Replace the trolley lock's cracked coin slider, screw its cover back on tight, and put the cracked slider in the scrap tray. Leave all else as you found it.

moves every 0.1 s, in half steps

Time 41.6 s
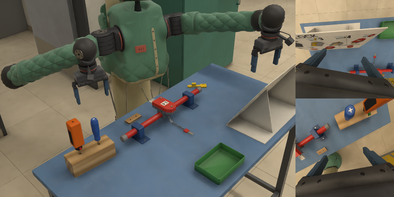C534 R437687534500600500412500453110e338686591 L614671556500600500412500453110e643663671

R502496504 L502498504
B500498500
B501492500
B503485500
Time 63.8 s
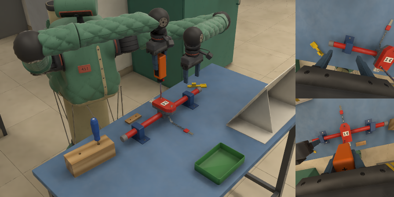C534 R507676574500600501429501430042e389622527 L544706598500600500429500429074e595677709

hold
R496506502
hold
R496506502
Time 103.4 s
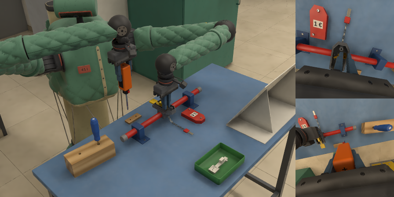C534 R470670545500600501429501430042e347628518 L512719558500600500429500430012e590670657

L498508501
L496506502
hold
L498496501
hold
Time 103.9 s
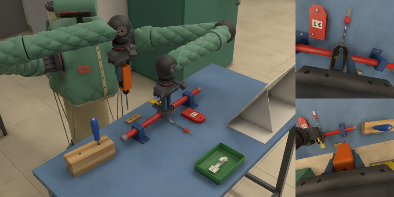C534 R470670545500600501429501430042e347628518 L512720558500600500429500430012e590670657

hold
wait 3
L496498502500500500515
L496498502500500500512
hold
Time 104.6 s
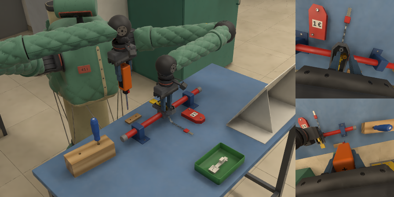C534 R470670545500600501429501430042e347628518 L512720558499600500429499430027e590671657

hold
L498486501
L503460501
L518444505500500500540
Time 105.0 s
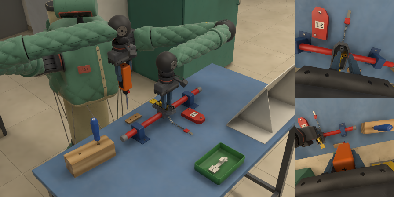C534 R470670545500600501429501430042e347628518 L513715558499600500429499430024e590669657

L554458513500500500540
L588484520499500498540e517514558
L599512526502500499533e518520566
L591532523
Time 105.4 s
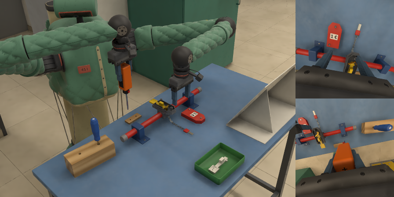C534 R470670545500600501429501430042e347628518 L532713563499600500429500430074e593671670

L578558518
L558570514499500498500
L540562511
L520540506
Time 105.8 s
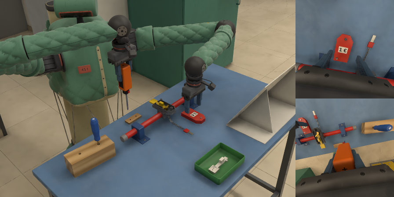C534 R470670545500600501429501430042e347629518 L544727565500600500429500430074e596679679

L509520505
hold
hold
hold
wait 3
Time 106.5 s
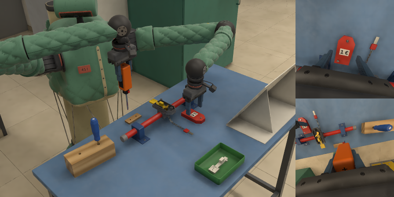C534 R470670545500600501429501430042e347629518 L544729566500600500429500430074e596680681

L498518501e499502492
L498538501
L498536501
L498526501
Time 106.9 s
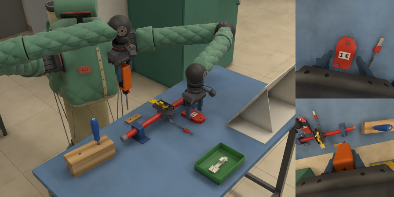C534 R470670545500600501429501430042e347629518 L545736566500600500429500430074e596681681

L498520501
L498512501
hold
hold
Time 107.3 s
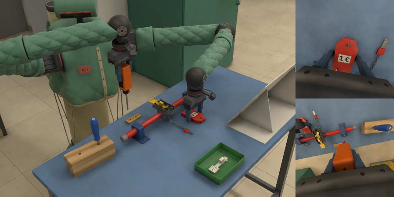C534 R470670545500600501429501430042e347629518 L545739566500600500429500430074e596683681

L498496501500500500460
L498496501500500500460
L498496501500500500460
L498496501500500500460
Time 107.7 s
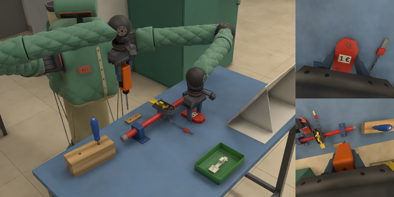C534 R470670545500600501429501430042e347629518 L545739566500600500429500430057e596683681

L496496502499500498490
L496496502499500498490
L498498501500500500490
hold
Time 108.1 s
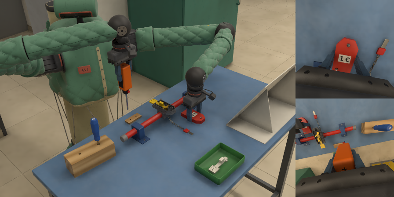C534 R470670545500600501429501430042e347629518 L545739566500600500429500430057e596683681

hold
hold
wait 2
L498466501
L496434502
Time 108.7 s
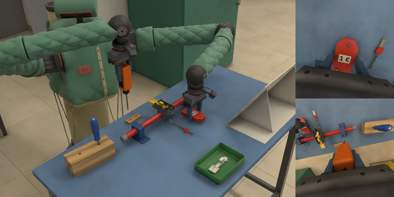C534 R470671545500600501429501430042e347629518 L545735566500600500429500430057e596682681

L494408501
L491402500e495464483
L470406500e492460473
L443420499e491466460
